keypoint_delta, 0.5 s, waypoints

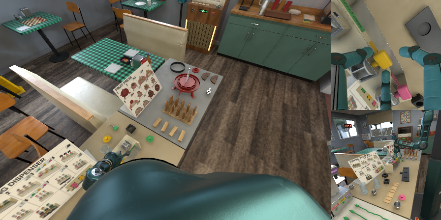R -259 772 155, 6 99 10, -1 10 -99, 56, tips 0 -36 152, 31 18 153, -31 18 152. Base. Head -25 55. Camera 923, 0 82 57, 100 0 0

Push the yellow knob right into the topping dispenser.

R502502501500502482500498518t500509498i487492496m511494496 B500500500 E499500
